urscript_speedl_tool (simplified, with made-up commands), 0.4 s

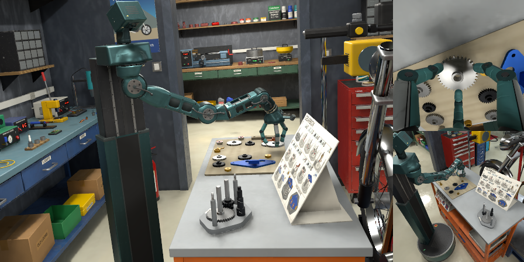R 329 564 1949, 0 100 0, -86 1 -51, 70, tips 0 -43 152, 36 21 152, -39 22 152. Base. Camera 633, -2 24 97, 100 9 0

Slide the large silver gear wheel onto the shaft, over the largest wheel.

speedl(in_tool([0.093, 0.116, -0.172, 0.00, 0.01, 0.03]), a=5)
rq_move(160)
set_thumb([0.000, 0.000, 0.000])
set_index([0.000, 0.000, 0.000])
set_middle([0.000, 0.000, 0.000])
set_base([0.000, 0.000, 0.000])
